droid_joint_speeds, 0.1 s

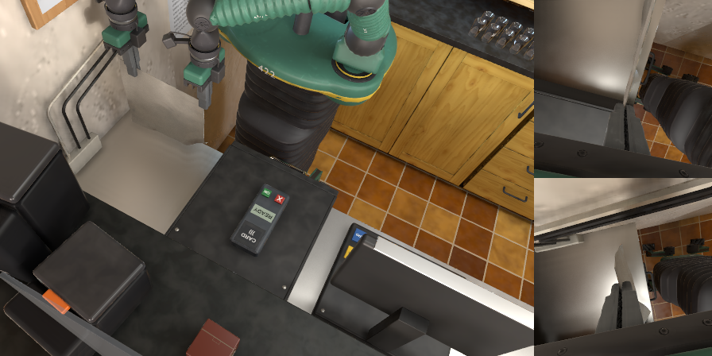R joints -4 17 -14 106 5 57 70, 464 -252 1170, 1 1 -100, -99 -13 -1, 2. L joints 12 37 63 96 -35 68 -22, 436 -42 1171, 0 -1 -100, -99 -15 0, 2. Torso joints 780. Base. Camera 997 412 1966, -50 -22 -84, -55 83 11

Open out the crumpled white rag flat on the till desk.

[0.00, -0.02, 0.00, 0.02, 0.00, -0.01, 0.00, 0.95, 0.05, -0.05, 0.03, 0.04, 0.03, 0.00, -0.01, 1.00, 0.001, 0.000, 0.000, 0.00]
